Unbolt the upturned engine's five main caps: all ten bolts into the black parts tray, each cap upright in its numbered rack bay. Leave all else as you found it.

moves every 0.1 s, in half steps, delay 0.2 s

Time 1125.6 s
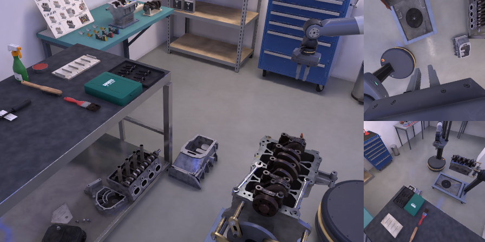C536 R637698591500600500414500551021e720618577

B462538500
B468531500
B475524500
B484516500
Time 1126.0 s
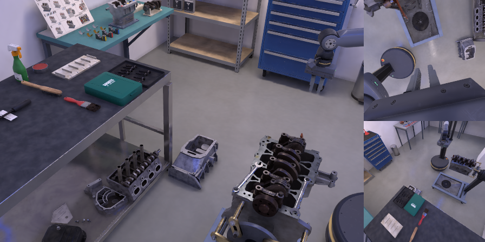C536 R646698566500600500414500551021e727618555

B492508500
B499505500
B501509500
B501517500
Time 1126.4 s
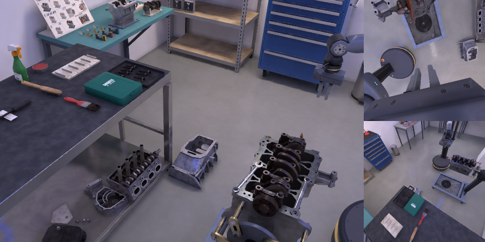C536 R648698560500600500414500551021e728618548

B501526500
B501534500
B501541499
B501547500
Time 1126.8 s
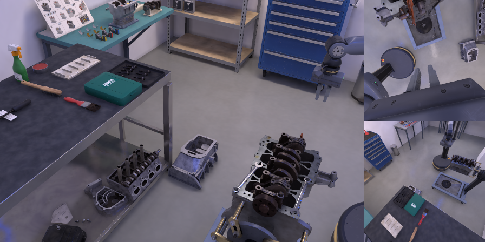C536 R643698553500600500414500551021e723618539

B501553500
B502557500
B502562500
B502566500
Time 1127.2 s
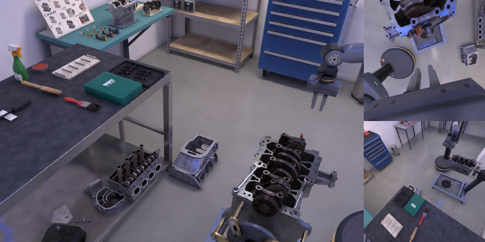C536 R631698531500600500414500551021e712618520

B502570500
B502571500
B502571500
B502571500
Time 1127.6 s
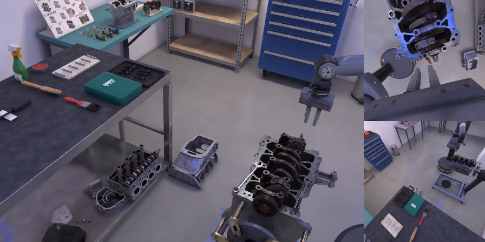C536 R616698505500600500414500551021e698618494

B502571500
B501569500
B501566500
B502561500
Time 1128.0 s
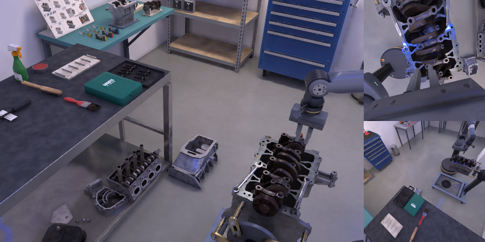C536 R601698479500600500414500551021e683618467

B502557500
B501551500
B501545500
B501538500
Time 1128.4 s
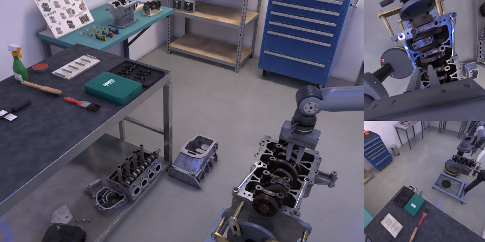C536 R589698457500600500414500551021e671618446

B501531500
B501524500
B501516500
B500508500
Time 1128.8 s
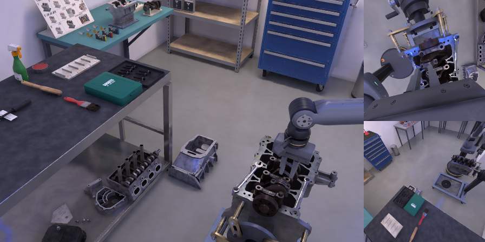C536 R582698445500600500414500551021e664618433

hold
hold
hold
hold
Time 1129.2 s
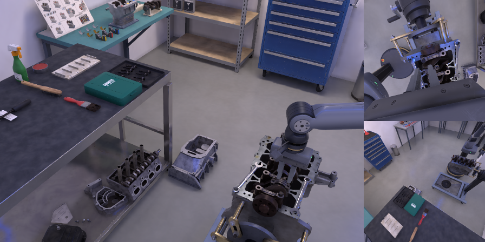C536 R582698443500600500414500551021e663618432

R502510498
R503524496
R503538496
R503546496
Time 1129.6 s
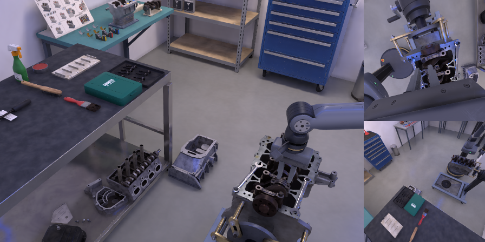C536 R582700443500600500414500551021e662618431

R502542498
R502528500
R504514501
hold
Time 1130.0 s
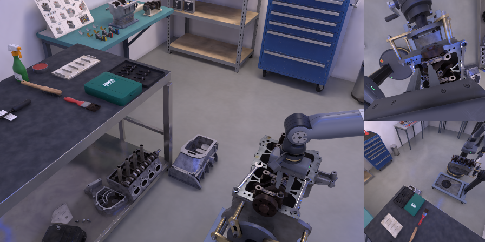C536 R582708442500600500414500551021e660620432

hold
hold
R500502500500498500500
R498506498
R498510498
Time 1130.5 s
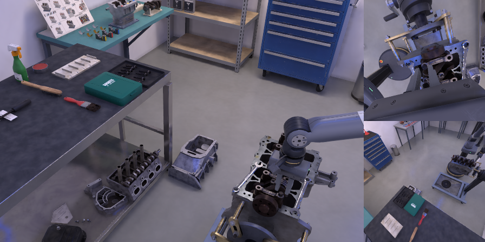C536 R582710442500600500414500551021e660620432

R500510498
R502510500
R502510502
R504510503
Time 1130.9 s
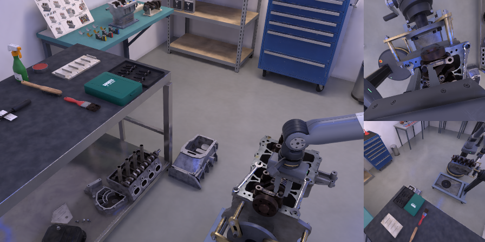C536 R581712441500600500413500550021e658621431

R504510501
hold
hold
hold
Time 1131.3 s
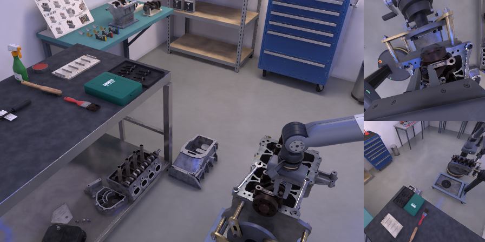C536 R581715441500600500413500550021e658621432

R502498502500500500479
hold
hold
hold
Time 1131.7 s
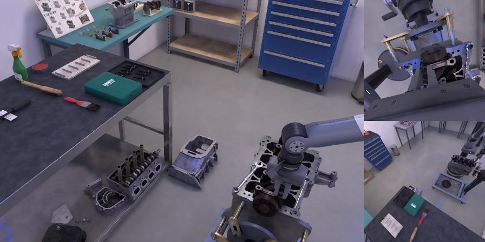C536 R581715441500600500413500550014e658622432

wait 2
R502500500500488502500
R502500500500474502500
R502500500500466500500
R502498500500462500500
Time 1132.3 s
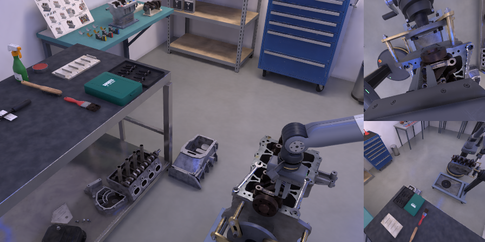C536 R581715441500600500411500545013e658621432

R502500500500460500500
R502500502500462500500
R502500502500464500500
R500500502500468500500
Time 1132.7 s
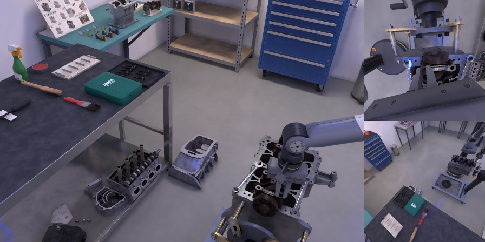C536 R581715441500600500402500519013e658621432

R500500502500480500500
hold
hold
R500500502500502500515
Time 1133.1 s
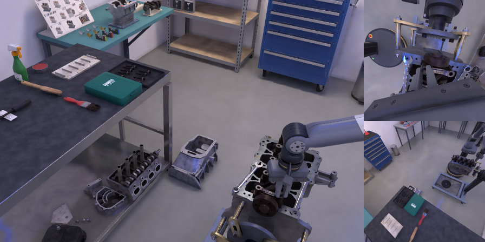C536 R582715441500600500400500500013e658621432

R500500502500502500504
R502496500
R504480501
R502466500500502502491
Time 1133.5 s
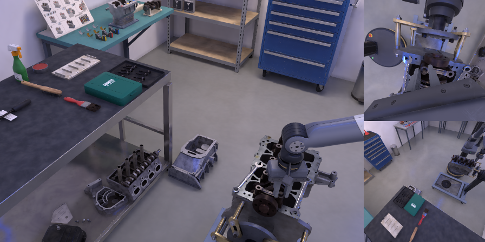C536 R581715442500600500400500500018e658621432

R502474502500516502500
R504490503500534500500
R504498503500558500500
R502498502500578500500
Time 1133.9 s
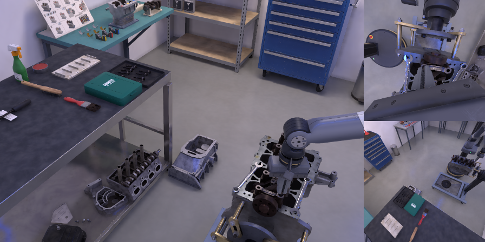C536 R581710442500600500401500513006e660620432

R502498500500588500500
R502500500500588500500
R502500500500590500500
R502498500500590500500
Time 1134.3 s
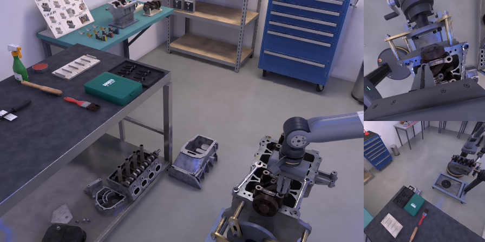C536 R581710442500600500421500562006e659620432

R502498500500590500500
R502500502500584500500
R502506500500552500500
R504514499500518500500
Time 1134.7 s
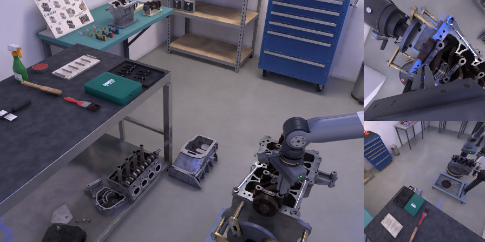C536 R581710442500600500477500597006e659620432

R504520499
R502518500
R502514500
R502514500500500500500
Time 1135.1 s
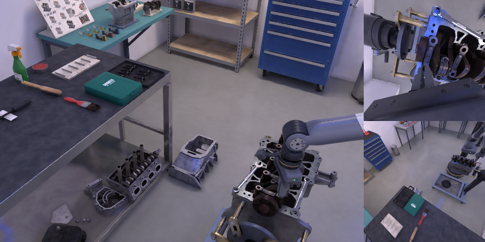C536 R581713442500600500492500600006e658621432

hold
hold
R502514500500484500500
R502514500498466500500
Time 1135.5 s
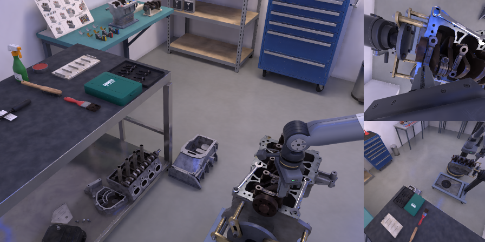C536 R581713442500600500493499600006e659621432

R502514500498446498500
R502514502500432498500
R500514502500426500500
R500514502498430500500
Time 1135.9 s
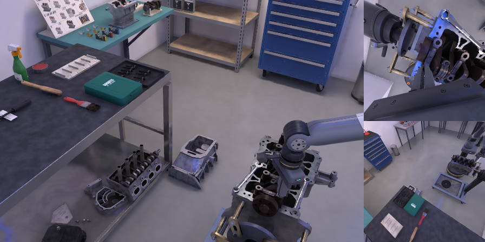C536 R582713442500600501458499591006e659621432

R500514502498454500500
R498514502500482500500
hold
hold
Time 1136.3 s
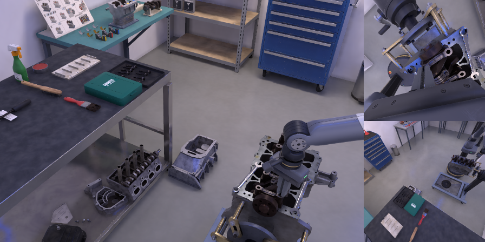C536 R582713442500600500431500572005e659621432

R498514502500484500500
R498514500500464500500
R498514500500434500500
R498514500498408500500
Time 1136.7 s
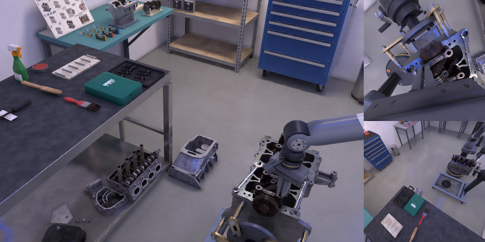C536 R582713442500600501422500563005e659621432

R498514502498396500500
R496514499500394500500
R496514499500394500500
R496514499500396500500
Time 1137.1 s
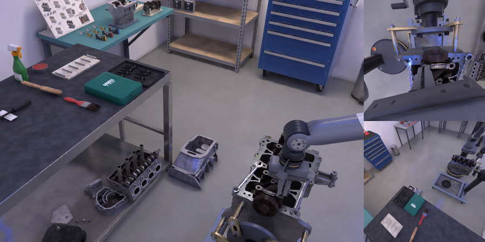C536 R582713442500600500400500506005e659621432

R496514499498394500500
R496514497498396500500
R496514497500396500500
R496514497500394502500
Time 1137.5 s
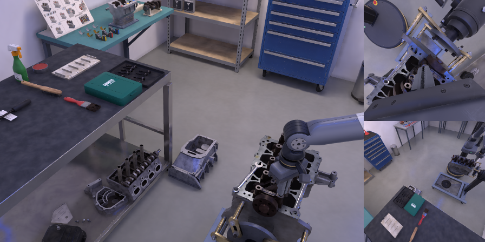C536 R582713442500600500431500428005e659621432

R496514497500392500500
R497514496500394500500
R499514496498394500500
R499516496498394500500
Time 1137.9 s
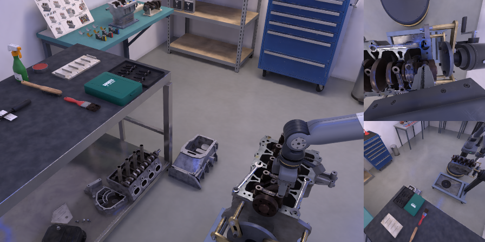C536 R582713442500600501491501400005e659621432

R499516494500394500500
R499514494500394500500
R501514494498396500500
R501514494498394500500
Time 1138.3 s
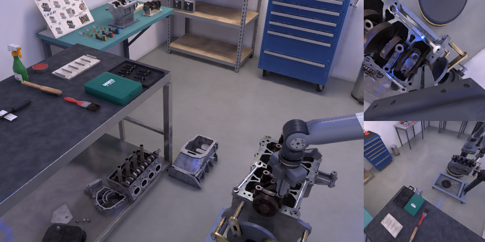C536 R581713443500600501564501423005e659621432

R501514496500394500500
R503514496500394500500
R503514496498394498500
R503514496498394498500
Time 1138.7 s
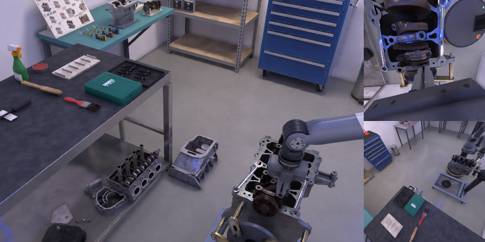C536 R581712442499600501600501499006e659621432

R503514496500394500500
R502514498500394500500
R502514498498394500500
R502514500498400500500
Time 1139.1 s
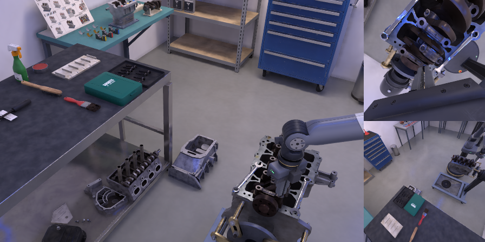C536 R581712442500600501572500569006e658621432

R502514500500436500500
R502514500500476500500
hold
hold
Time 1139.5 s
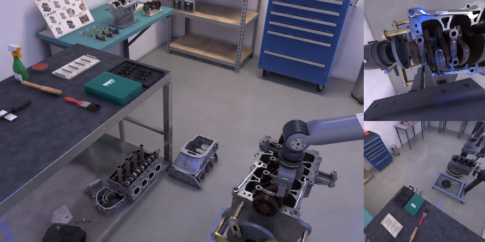C536 R581712442500600501534500594006e659621432

R502502502
R502490502500502500500
R504488503500514500500
R504492501500534500500
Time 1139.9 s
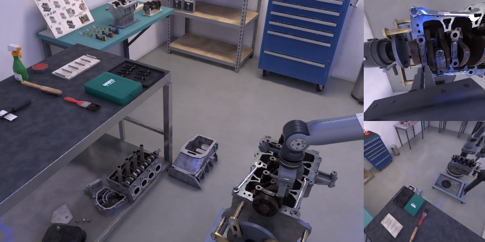C536 R581712442500600500533500594006e659621432

R502498500500566500500
R502498500500594500500
R502498500500606500500
R502500500500610502500
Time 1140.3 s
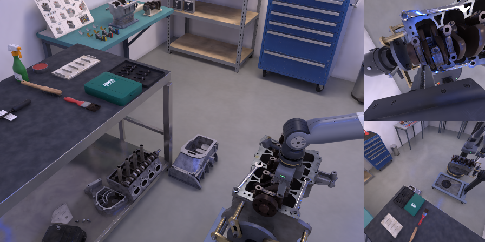C536 R581711442500600500565500576006e659621432

R502500500500608502500
R502498500500608500500
R502498500500610500500
R502500500500610500500
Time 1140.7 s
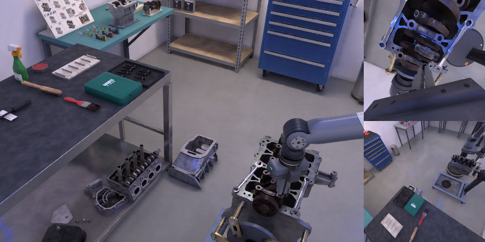C536 R581711442500600500600500505006e659620432

R502498500500612500500
R502498502500610500500
R502498502500610500500
R504500503500608500500
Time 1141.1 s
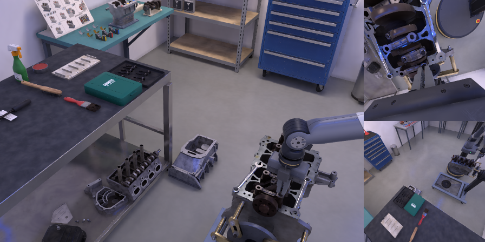C536 R581711442500600500572500430006e659621432

R504500501500608500500
R504498501500608502500
R502498500500610502500
R502498500500610500500
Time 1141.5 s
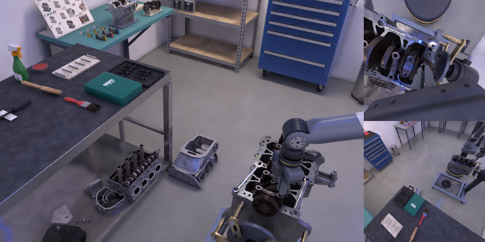C536 R581711442500600500498500400006e659620432

R502500500500610500500
R502500500500612500500
R502498500500610500500
R502498500500610502500
